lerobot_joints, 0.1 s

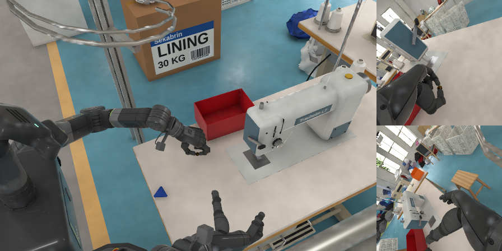R joints 51 50 -12 141 -132 90 -41, 474 -195 1080, 61 76 -24, 66 -65 -39, 96, tips 15 -12 123, 21 106 124, 4 106 125, -13 107 122, -28 104 102. L joints 48 43 -41 112 47 -68 15, 531 161 812, 12 -4 -99, -84 53 -13, 4, tips 18 -33 107, 18 -59 108, 6 -45 64, -10 -42 58, -21 -41 52. Torso joints 204. Camera 276 -457 1726, 23 63 -75, 91 -41 -6
{"right_j1.pos": 51.1, "right_j2.pos": 50.2, "right_j3.pos": -12.0, "right_j4.pos": 141.1, "right_j5.pos": -131.5, "right_j6.pos": 90.1, "right_j7.pos": -40.9, "right_grip.pos": 100, "right_thumb_x.pos": 14.9, "right_thumb_y.pos": -11.9, "right_thumb_z.pos": 123.1, "right_index_x.pos": 21.1, "right_index_y.pos": 105.6, "right_index_z.pos": 124.2, "right_middle_x.pos": 3.9, "right_middle_y.pos": 106.2, "right_middle_z.pos": 125.3, "right_ring_x.pos": -12.6, "right_ring_y.pos": 106.7, "right_ring_z.pos": 121.6, "right_little_x.pos": -28.2, "right_little_y.pos": 104.3, "right_little_z.pos": 102.2, "left_j1.pos": 47.8, "left_j2.pos": 43.1, "left_j3.pos": -40.5, "left_j4.pos": 111.8, "left_j5.pos": 47.3, "left_j6.pos": -67.9, "left_j7.pos": 15.4, "left_grip.pos": 4, "left_thumb_x.pos": 17.8, "left_thumb_y.pos": -32.8, "left_thumb_z.pos": 106.6, "left_index_x.pos": 18.5, "left_index_y.pos": -58.7, "left_index_z.pos": 108.1, "left_middle_x.pos": 6.3, "left_middle_y.pos": -44.7, "left_middle_z.pos": 64.1, "left_ring_x.pos": -10.2, "left_ring_y.pos": -41.7, "left_ring_z.pos": 57.6, "left_little_x.pos": -21.5, "left_little_y.pos": -40.9, "left_little_z.pos": 52.2, "t1.pos": 203.9}

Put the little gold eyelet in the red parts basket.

{"right_j1.pos": 51.1, "right_j2.pos": 50.2, "right_j3.pos": -12.0, "right_j4.pos": 141.1, "right_j5.pos": -131.6, "right_j6.pos": 90.0, "right_j7.pos": -41.0, "right_grip.pos": 100, "right_thumb_x.pos": 14.9, "right_thumb_y.pos": -11.9, "right_thumb_z.pos": 123.1, "right_index_x.pos": 21.1, "right_index_y.pos": 105.6, "right_index_z.pos": 124.3, "right_middle_x.pos": 3.9, "right_middle_y.pos": 106.2, "right_middle_z.pos": 125.3, "right_ring_x.pos": -12.6, "right_ring_y.pos": 106.7, "right_ring_z.pos": 121.6, "right_little_x.pos": -28.2, "right_little_y.pos": 104.3, "right_little_z.pos": 102.2, "left_j1.pos": 44.5, "left_j2.pos": 45.8, "left_j3.pos": -36.7, "left_j4.pos": 117.1, "left_j5.pos": 42.6, "left_j6.pos": -61.9, "left_j7.pos": 18.3, "left_grip.pos": 1, "left_thumb_x.pos": 17.6, "left_thumb_y.pos": -35.9, "left_thumb_z.pos": 105.1, "left_index_x.pos": 19.3, "left_index_y.pos": -53.9, "left_index_z.pos": 105.7, "left_middle_x.pos": 6.3, "left_middle_y.pos": -44.7, "left_middle_z.pos": 64.0, "left_ring_x.pos": -10.5, "left_ring_y.pos": -42.1, "left_ring_z.pos": 57.3, "left_little_x.pos": -20.7, "left_little_y.pos": -40.0, "left_little_z.pos": 52.7, "t1.pos": 203.9}
